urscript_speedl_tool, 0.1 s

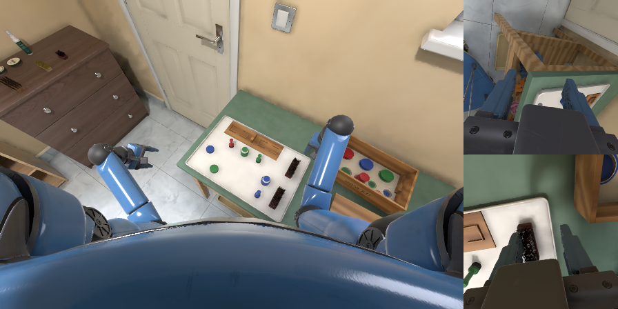R 362 701 364, 3 100 7, 84 1 -54, 54. L -360 719 354, 30 87 38, 36 -48 80, 66. Base. Camera 817, 0 89 46, 100 0 0

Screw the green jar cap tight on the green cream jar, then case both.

speedl(in_tool([-0.061, -0.275, 0.013, 0.03, -0.09, -1.63]), a=5) # right
rq_move(109) # right
speedl(in_tool([0.000, 0.000, 0.000, 0.00, 0.00, 0.00]), a=5) # left
rq_move(77) # left
set_base([0.000, 0.000, 0.00])
